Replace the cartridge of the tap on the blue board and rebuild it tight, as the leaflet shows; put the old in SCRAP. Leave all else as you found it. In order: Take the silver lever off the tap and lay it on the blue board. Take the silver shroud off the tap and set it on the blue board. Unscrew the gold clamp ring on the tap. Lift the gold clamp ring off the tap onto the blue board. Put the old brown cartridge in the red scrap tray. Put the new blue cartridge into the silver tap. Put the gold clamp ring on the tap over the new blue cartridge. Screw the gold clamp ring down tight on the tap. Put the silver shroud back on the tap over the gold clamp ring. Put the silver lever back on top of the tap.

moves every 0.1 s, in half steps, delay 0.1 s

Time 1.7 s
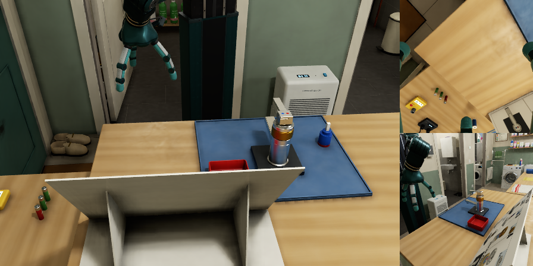C536 R460613474500600500544500410148t500416653i573542653m427542653e495548518

hold
R500494500e500494500
R500480500e500480500
R500464500e500466500
R500460500e500460500
R502466501e500464500
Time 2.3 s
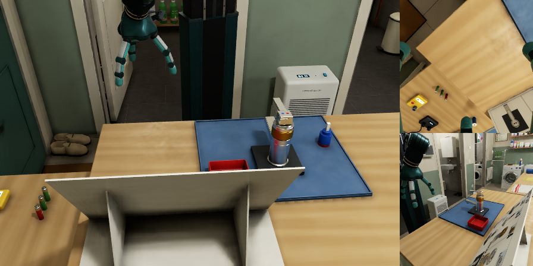C536 R460608474500600500543500410148t500416653i573542653m427542653e495544518

R502480501e500480500
R500494500
hold
hold
hold
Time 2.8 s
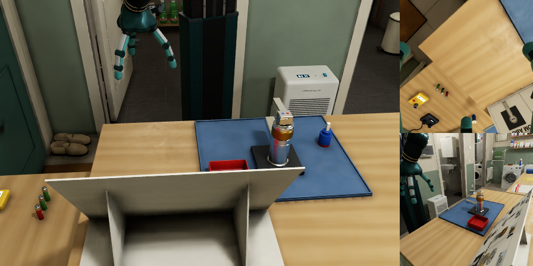C536 R460605474500600500544500410148t500416653i573542653m427542653e495539518

hold
B503500493
B510500479
B519499461
R498502495 B526499446
R498504495 B530498438
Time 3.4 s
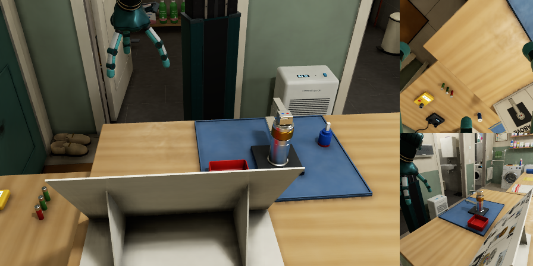C536 R454604475500600500538500408148t500416653i573542653m427542653e491539516

B530498437
B527499444
B521499458
B513500473
hold
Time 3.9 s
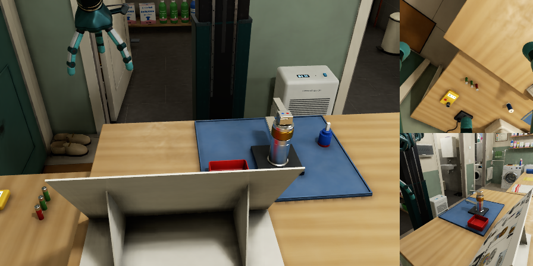C536 R432605477500600500518500402148t500416653i573542653m427542653e477540511

R504498502
hold
hold
hold
hold
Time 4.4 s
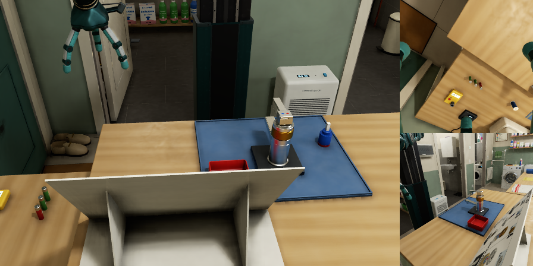C536 R430604479500600500516500401148t500416653i573542653m427542653e476539510

hold
hold
hold
R511508483494508504500t500504500i496498500m504498500
R519520463487520509500t500510500i492495500m508495500
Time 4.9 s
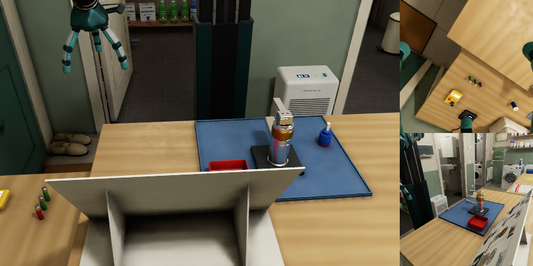C536 R430605478500600500516500401148t500416653i573542653m427542653e476539510

R530530446483530511500t500512500i490494500m510494500
R538536434479540514500t500510500i491495500m509495500
R551538427477550515500t500507500i491495500m509495500
R561538425475556514500t500505500i491495500m509495500
R570534430476564512500t500505500i491495500m509495500
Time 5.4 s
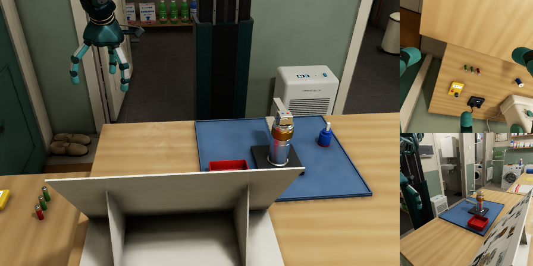C536 R438612463486598486486484402123t500430653i560535653m440535653e482544507

R577530438479570510500t500506500i491495500m509495500
R583526448483572507500t500507500i490494500m510494500
R590520456487572504500t500508500i490494500m510494500
R597514469493568501500t500508500i490494500m510494500
R600508477496566500500t500508500i490494500m510494500
